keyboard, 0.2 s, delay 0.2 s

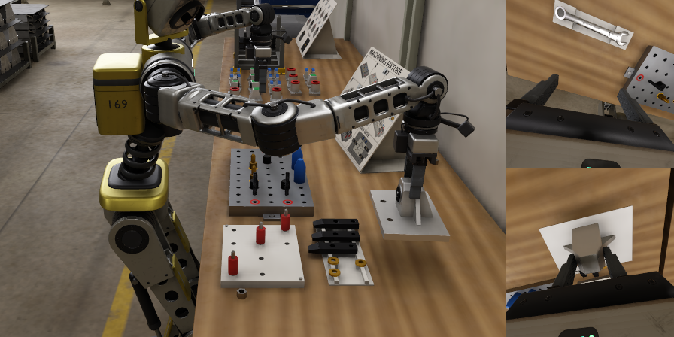R 328 512 1069, 0 100 0, -3 0 -100, 49. L 31 508 1782, 0 100 0, 12 0 -99, 110. Base. Camera 690, 1 41 91, 100 -2 0

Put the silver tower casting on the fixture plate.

R> a29 w40 x10
